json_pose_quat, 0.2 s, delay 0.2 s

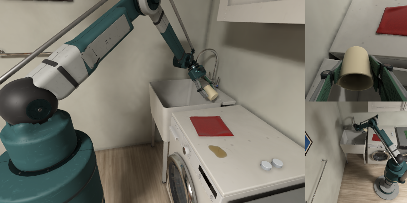R 539 -915 941, -56 -41 -72, -21 91 -35, 76. Camera -434 -251 1431, 86 -20 -46, -22 -98 1
{"arm": {"position": [0.539, -0.915, 0.941], "rotation": [0.313, 0.046, -0.926, 0.205], "gripper": 0.076}}

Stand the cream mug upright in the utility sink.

{"arm": {"position": [0.584, -0.901, 0.947], "rotation": [0.252, -0.088, -0.940, 0.212], "gripper": 0.064}}
